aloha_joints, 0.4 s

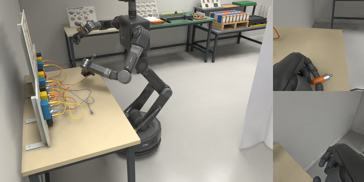R joints 45 70 -43 136 33 -95 128, 438 -328 235, 51 24 -83, 42 -91 0, 12, tips 17 28 106, 17 66 108, 7 44 74, -10 40 66, -21 39 60. L joints 32 19 -38 94 74 -82 -9, 365 -4 61, -50 -22 -83, -45 89 4, 2, tips 17 -34 106, 18 -57 108, 7 -44 66, -10 -40 59, -21 -40 53. Torso joints 328. Base. Camera 675 1785 880, -32 -82 -48, -93 37 -2
[0.563, 0.326, -0.666, 1.636, 1.292, -1.436, -0.152, 0.02, 0.017, -0.034, 0.106, 0.018, -0.057, 0.108, 0.007, -0.044, 0.066, -0.010, -0.040, 0.059, -0.021, -0.040, 0.053, 0.787, 1.230, -0.753, 2.370, 0.580, -1.660, 2.229, 0.13, 0.017, 0.028, 0.106, 0.017, 0.066, 0.108, 0.007, 0.044, 0.074, -0.010, 0.040, 0.066, -0.021, 0.039, 0.060, 0.328, 0.000, 0.000, 0.000]

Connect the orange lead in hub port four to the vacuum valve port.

[0.583, 0.355, -0.619, 1.803, 1.060, -1.427, 0.375, 0.00, 0.019, -0.048, 0.098, 0.021, -0.043, 0.099, 0.007, -0.045, 0.063, -0.010, -0.041, 0.057, -0.021, -0.041, 0.051, 0.786, 1.232, -0.753, 2.370, 0.580, -1.659, 2.229, 0.13, 0.017, 0.028, 0.106, 0.017, 0.066, 0.108, 0.007, 0.044, 0.073, -0.010, 0.041, 0.065, -0.021, 0.039, 0.059, 0.328, 0.000, 0.000, 0.000]
